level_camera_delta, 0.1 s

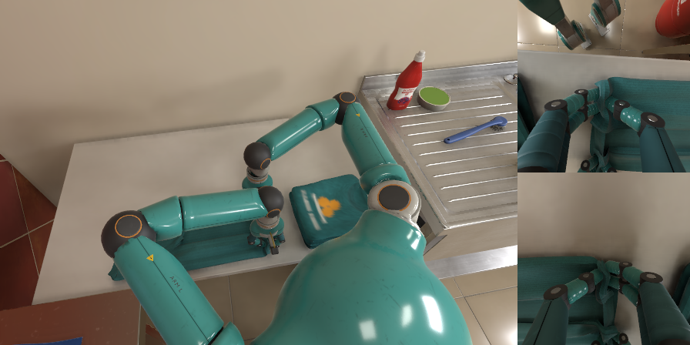R -2 825 499, 0 100 0, 98 0 19, 1, tips 0 -8 143, 12 10 145, -12 10 145. L 24 825 362, 0 100 0, -98 0 -18, 3, tips 0 9 143, 12 -11 145, -12 -11 145. Base. Camera 842, 0 80 60, 100 0 0

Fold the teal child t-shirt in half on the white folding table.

R500496501500500500499t500508497i500494497m500494497 L499496499500500500497t500492497i500507497m500507497 B500500500
